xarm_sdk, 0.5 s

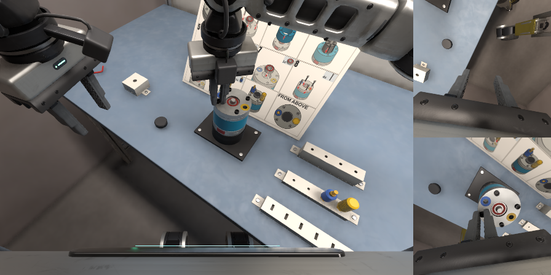R 401 -25 147, 1 0 -100, 17 -99 0, 9. L 313 199 195, 0 0 -100, -93 36 0, 50. Base. Head 0 57. Camera 110 0 440, 54 0 -84, 0 -100 0
right.set_servo_cartesian([400.9, -25.3, 146.7, -179.9, -0.7, 9.6])
right.set_gripper_position(67)
left.set_servo_cartesian([313.2, 199.0, 194.7, 179.9, -0.1, -111.2])
left.set_gripper_position(387)
base.move(0.0, 0.0, 0.0)
head.move(0.0, 57.3)

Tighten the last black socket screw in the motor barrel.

right.set_servo_cartesian([401.1, -25.4, 146.9, -179.5, -0.5, -35.9])
right.set_gripper_position(47)
left.set_servo_cartesian([313.3, 198.7, 194.8, 179.9, -0.1, -111.2])
base.move(0.1, 0.0, 0.0)
head.move(0.0, 57.2)
